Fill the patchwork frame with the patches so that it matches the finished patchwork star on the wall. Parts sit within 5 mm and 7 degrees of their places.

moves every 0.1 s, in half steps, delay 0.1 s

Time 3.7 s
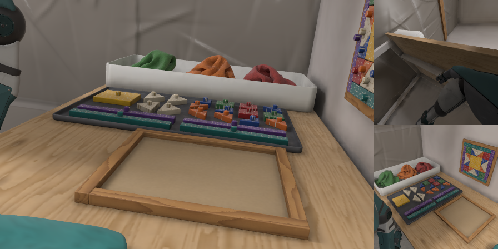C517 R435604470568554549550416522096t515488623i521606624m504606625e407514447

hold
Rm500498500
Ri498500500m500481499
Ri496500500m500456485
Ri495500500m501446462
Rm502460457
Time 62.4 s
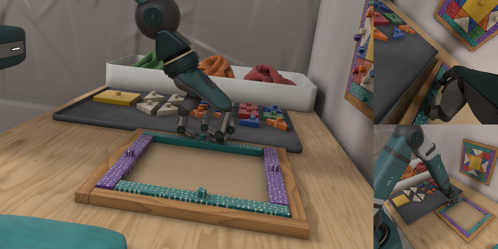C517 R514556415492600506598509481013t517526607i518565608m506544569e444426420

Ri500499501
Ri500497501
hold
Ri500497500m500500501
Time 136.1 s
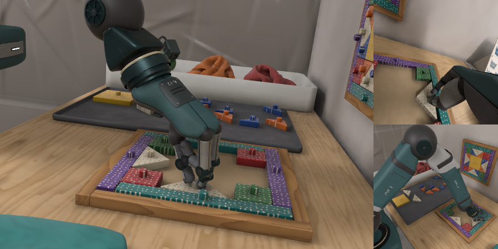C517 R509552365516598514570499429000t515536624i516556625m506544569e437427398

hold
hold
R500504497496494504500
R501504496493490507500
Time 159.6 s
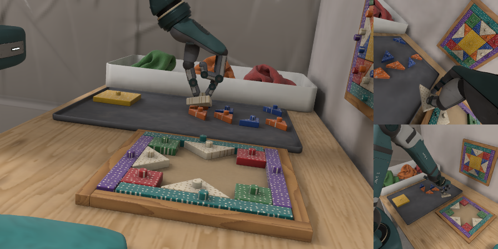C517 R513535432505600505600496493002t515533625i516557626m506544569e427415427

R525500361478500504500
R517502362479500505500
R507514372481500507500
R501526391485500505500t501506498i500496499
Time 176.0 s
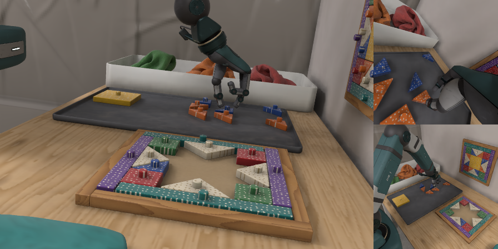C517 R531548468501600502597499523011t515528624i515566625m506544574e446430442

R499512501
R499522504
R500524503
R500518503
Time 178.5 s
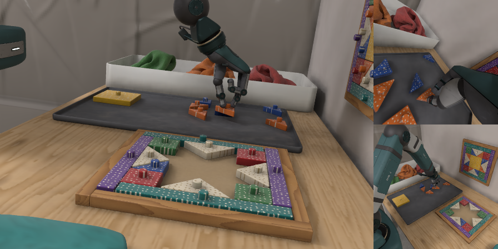C517 R531548469501600502597499523001t515535625i516559625m506544568e446430442

R500496500500500500500
hold
hold
R501482490504508504500
R503466479508518510500
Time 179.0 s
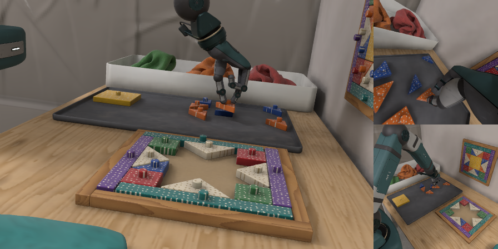C517 R531546469501600502597499523001t515535625i516559625m506544568e445429442

R505470456517538520500
R505488435523558531500
R507494423526570534500
R504494420525572536500
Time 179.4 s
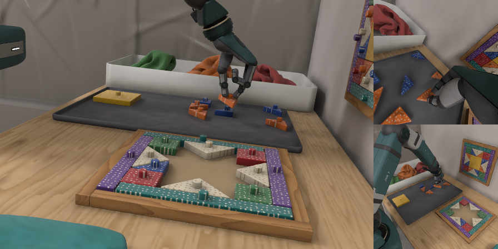C517 R531541461489598514599511498001t515535625i516559625m506544568e444427438

R500492422523574534500
R497492422520574532500
R494492420517576532500
R490494418514576532500
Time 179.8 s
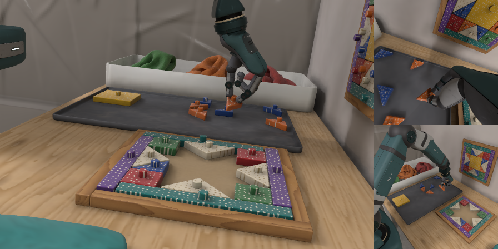C517 R531539447480590539580538453001t515535625i516559625m506544568e446428432

R489496420512576532500
R487496421510578531500
R488498424507578531500
R488500427504578531500
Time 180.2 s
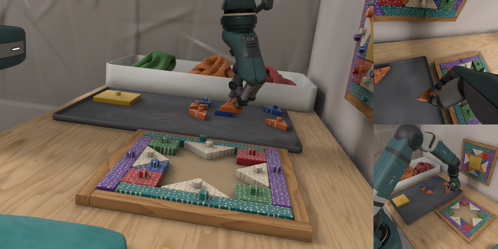C517 R530538433486583555541555427001t515535625i516559625m506544568e448430425

R484502431503578532500
R478502435499578534500
R477500436496576534500
R477502436493576534500
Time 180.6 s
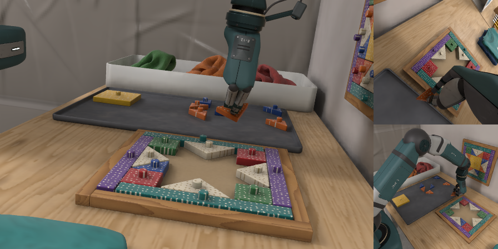C517 R527537417503580560476559423001t515535625i516559625m506544568e452434419

R475504438490576534500
R474506439486576536500
R473508441484574539500t501504498
R474508442481572539500
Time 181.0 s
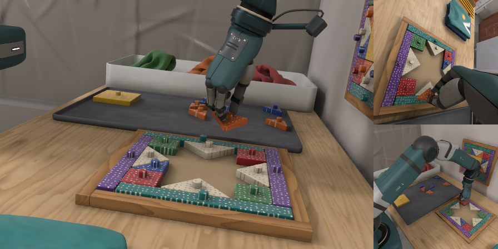C517 R522538403513586549426542447001t515535625i516559625m506544568e455441412

R473506443478570539500
R472508445477566541500
R476522455478554537500
R484540467483540528500
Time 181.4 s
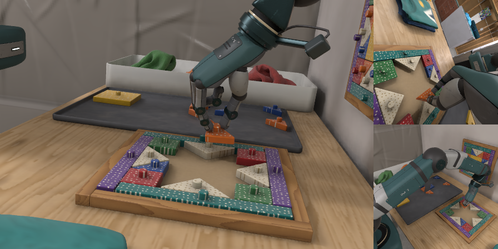C517 R516540389508595529401512488001t516535624i516559625m506544568e460452405

R491550483491520516500
R496550496
R499540507
R501526511499498499500
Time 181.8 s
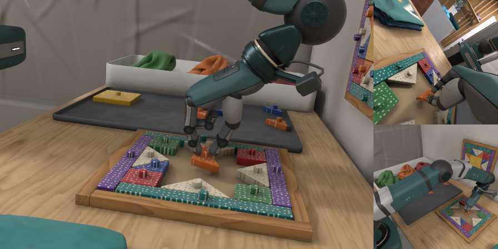C517 R513549384499598521400498506001t516535624i516559625m506544568e464463401

R500512508
hold
R500502500
hold
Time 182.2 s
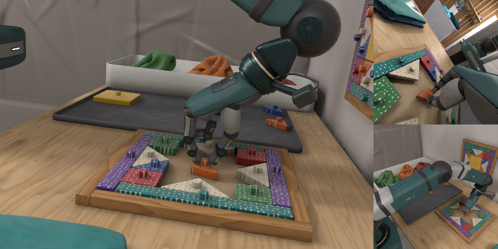C517 R513552386500598520400498505001t516535624i516559625m506544568e465464402

Rt501503499i500498499
Rt500501500i500499500
Rt500499500i500501500
Rt500497500i500503500
Rt500496500i500505500
hold
Ri499504500
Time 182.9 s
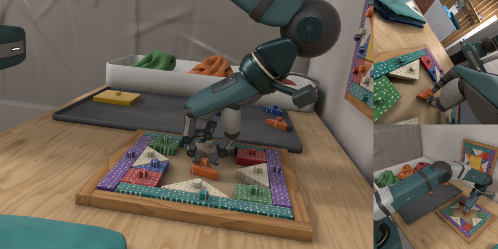C517 R513552386500598520400498505004t516532624i516560625m506544568e465464402

hold
Ri499503501
hold
hold
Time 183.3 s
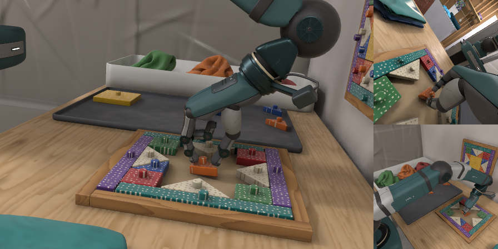C517 R513552386500598520400498505009t516530624i515564625m506544568e465464402

Rm500500502
Rt499499500i500499499m500499504
R500496500m500500505
R500476500501498499500t500499500m500499503
R500456500504494496500t500499500m500500502
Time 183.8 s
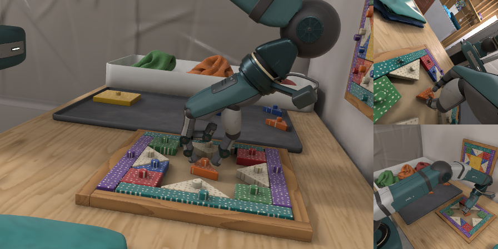C517 R513552386500598520400499505009t515529624i515565625m506543572e465464402

R497458497512478478500m500500502
R493472496522458461500
R491484495524442452500
R494490495521434449500
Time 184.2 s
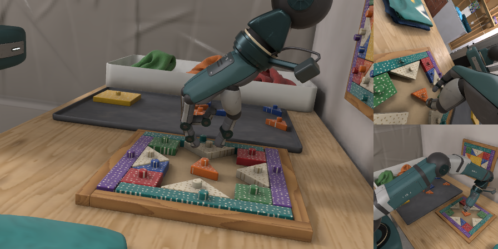C517 R513545386510595530401513490010t515529624i515565625m506543574e460452403

R497494494516430450500
R497496494509428451500
R500496497505428453500
R503498497498426455500
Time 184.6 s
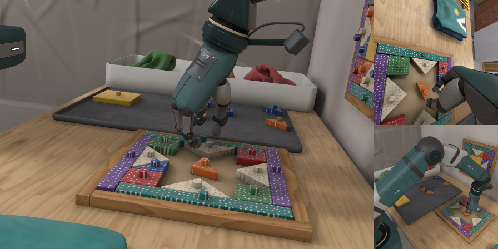C517 R513543385522584550428548451010t515529624i515565625m506543574e449437403

R503500497492424458500
R504500498487424461500
R506500500481424464500
R504502501477424466500
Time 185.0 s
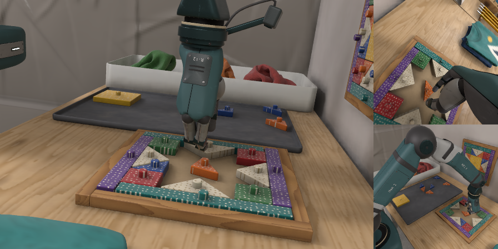C517 R513543385517580558480560423010t515529624i515565625m506543574e442428404

R503504503471424469500
R503502503467426471500
R503502503463426472500
R503504506458428475500
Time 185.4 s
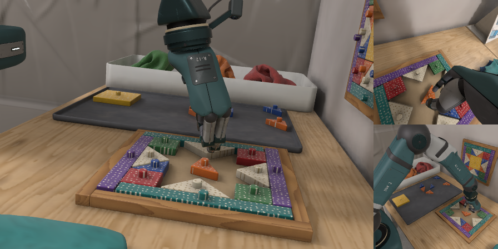C517 R514544385507588548537542417010t515529624i515565625m506543574e438424406

R502504507456432477500
R500506508454438480500
R499512507462452485500
R499516507474468490500
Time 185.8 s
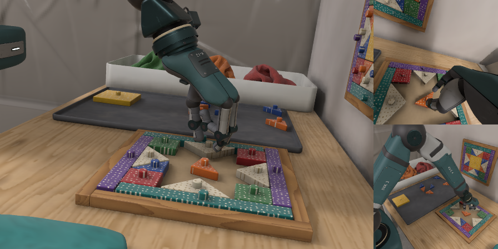C517 R514545385505598521579509439010t515528624i515565625m506543574e436422408

R499512504486484495500
R499506501
hold
hold
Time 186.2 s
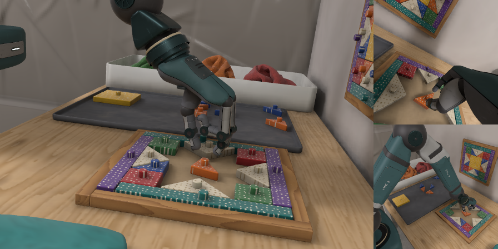C517 R513547385507599509587498451010t515528624i515565625m506543574e437423408

R501512501
R503524503
R503526503
R501520501
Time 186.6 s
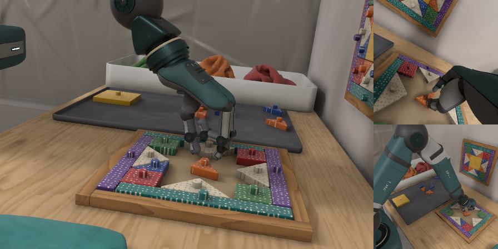C517 R514549385507599510587499451010t515528624i515565625m506543574e438424408

R500510500
hold
hold
Rt500504500i500496500
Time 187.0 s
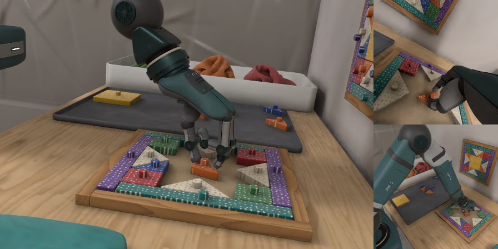C517 R514552385507599510587499451010t515528624i515565625m506543574e440426407

hold
Rt500504500
Rt500504500i500496500
Rt500501500i500499500
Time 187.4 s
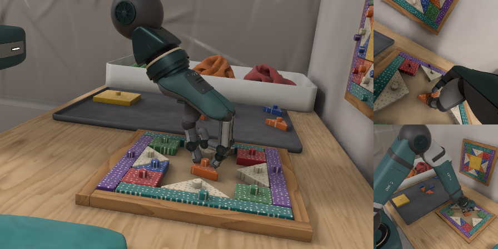C517 R514552385507599510587499451005t515532624i515562625m506543574e440426407

R500502500t500503499i500497499m500500498
Rm500500497
Rm500500497
Rm500500497
R500500500m500500497
R500498500500500500500
R501490501i500498500m500500498
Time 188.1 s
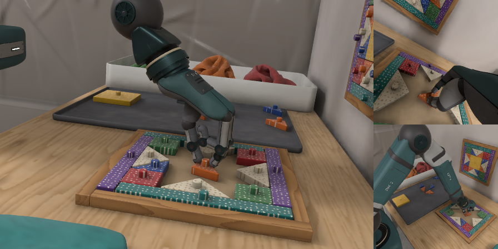C517 R514552385507599510587499451003t515533624i516559625m506544570e440426407

R501482501
R501470501t500502500
R500462503t500503499
R500472503i500498499
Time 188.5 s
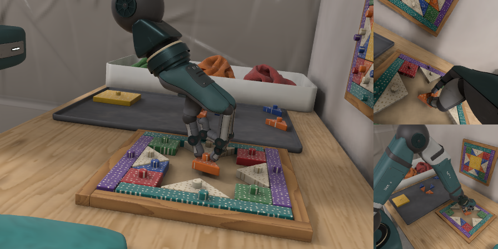C517 R514550386507599510587499451002t515533624i516559625m506544568e438424408

hold
Rt501503500
hold
R501498499
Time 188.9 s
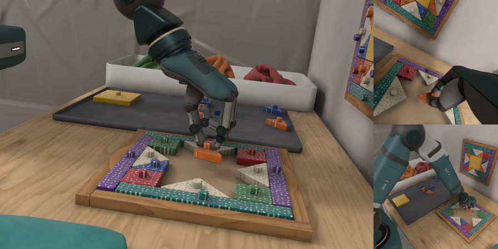C517 R514545386507599510587499451002t515534624i516559625m506544568e436422409

R510488495494492503500
R521480489488482505500
R539480481474464508500
R552492475465452512500
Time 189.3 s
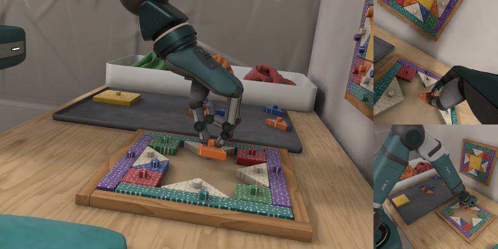C517 R516543385505600506590498456002t515534624i516559625m506544568e435422409

R546518479471458511500
R530540487481474507500
R514542491490488502500
R505536494
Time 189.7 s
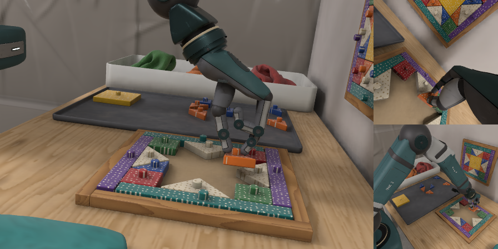C517 R525546380499599487598499483001t515534624i516559625m506544568e442427408

R501524493
R501514490500502500500
R502506491
R501502496
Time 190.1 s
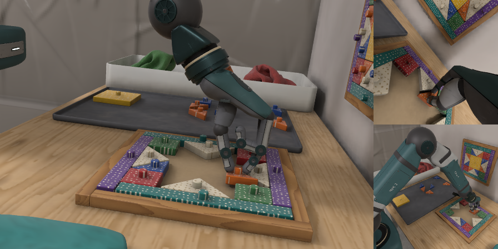C517 R525551378499599485599499484001t515534624i516559625m506544568e445431406

hold
hold
R507498495
R514498494
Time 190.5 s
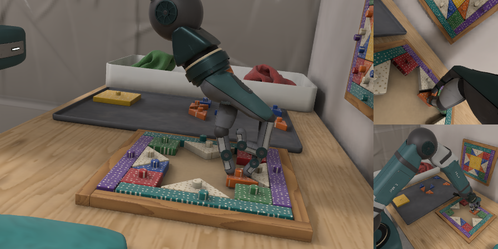C517 R526552378499599485599499484001t515534624i516559625m506544568e445431406

R515500492
R512502495
R507502495
hold
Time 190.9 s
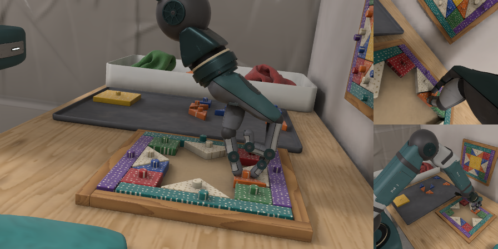C517 R528552376499599485599499484001t515534624i516559625m506544568e446432405

hold
hold
Rt500501500i500499500
Rt500499500i500499500
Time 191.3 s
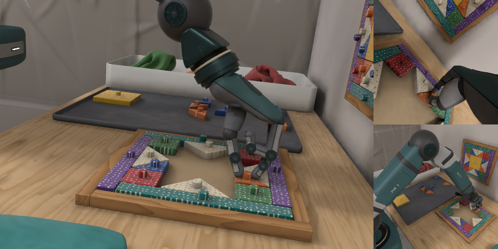C517 R529552376499599485599499484002t515534624i516559625m506544568e447433405

Rt500498500i500502500
Rt500496500i500504500
hold
Rt500497500m500500502
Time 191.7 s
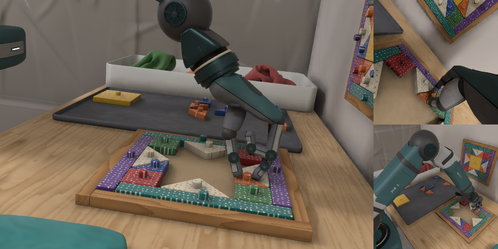C517 R529552376499599485599499484006t515531624i516562625m506544568e447433405

Rt500498500i499502500m500499503
Rm500499503
Rt500499500i499502500m500500502
Ri500501500m500500502
Rm500500502
hold
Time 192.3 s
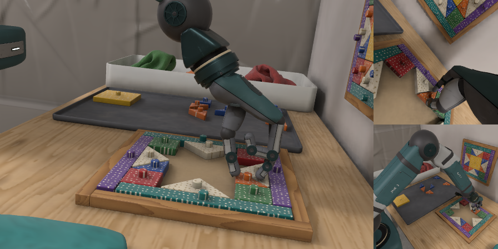C517 R529552376499599485599499484010t515529624i515565625m507543572e447433405

Rm500501502
R500486503501502499500
R502464504503502500500
R506454524516514506500
R514466556539536514500
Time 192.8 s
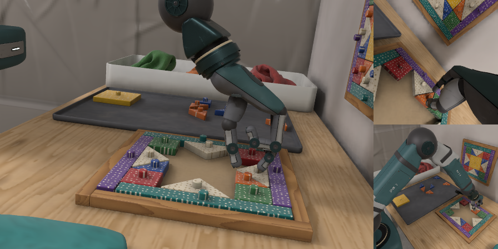C517 R529547377498599487598499482010t515529624i515565625m507544574e445431406

R520480583551554521500
R517490598554562527500
R510492603548568530500
R506492607541572535500
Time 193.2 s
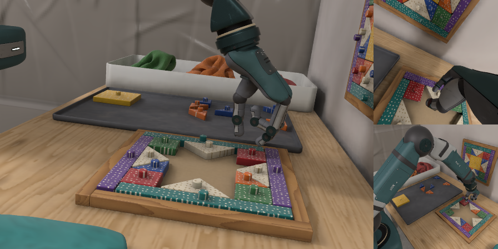C517 R531543396485596525583526451010t515529624i515565625m507544574e446430411

R501494609535574539500
R494500608525576541500
R489504608517576544500
R485504610507576546500
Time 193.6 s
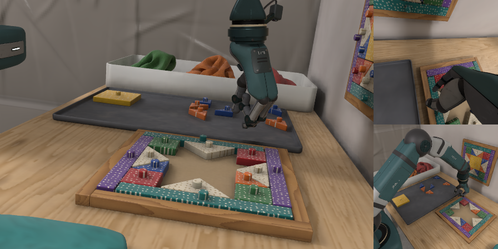C517 R531542416481584552544554428010t515529624i515565625m507544574e451434418

R482504613495576547500
R478504614485574546500
R475504615474572547500
R473506610464568546500
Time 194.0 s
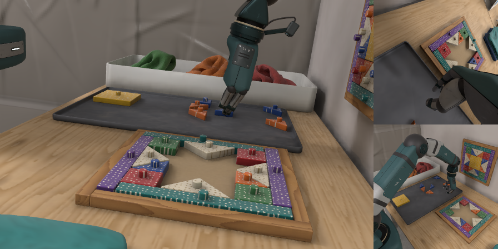C517 R526543443487580559475554420010t515529624i515565625m507544574e457441429

R470508608454564542500
R463510610447558538500
R462516593449544530500
R471522562461530519500
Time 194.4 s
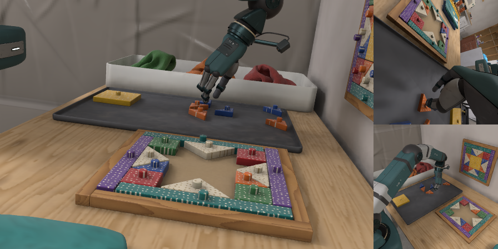C517 R519544465484593535430515430010t515529624i515565625m507544574e463456445

R482520529478516510500
R492512509490506505500
R499504499
hold
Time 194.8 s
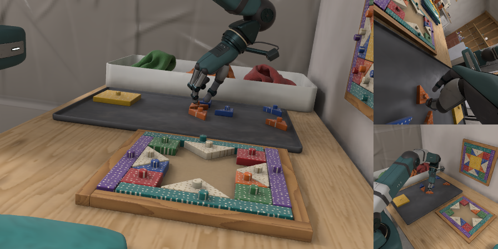C517 R515548471482596522423500436010t515529624i515565625m507544574e465466453

hold
hold
R500514500
R500526500
